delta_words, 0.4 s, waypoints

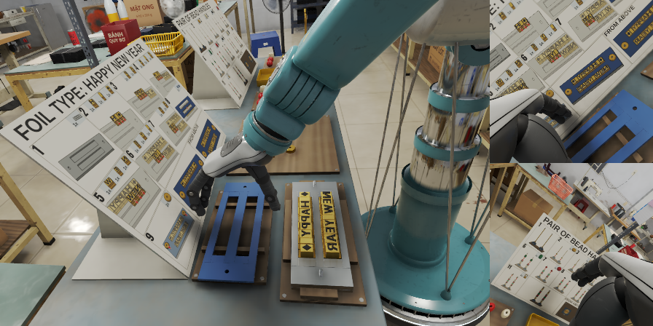R 79 60 954, 0 100 0, -92 0 38, 96, tips 15 -12 123, 21 106 124, 4 106 125. L -54 326 363, 0 100 0, 99 0 -14, 96, tips 15 12 123, 21 -106 124, 4 -106 126. Base. Camera 379, -7 56 82, 99 13 0

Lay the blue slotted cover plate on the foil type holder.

L left 1 down 7 away 1 close 4t500491503i500506502m500503500 B500500500
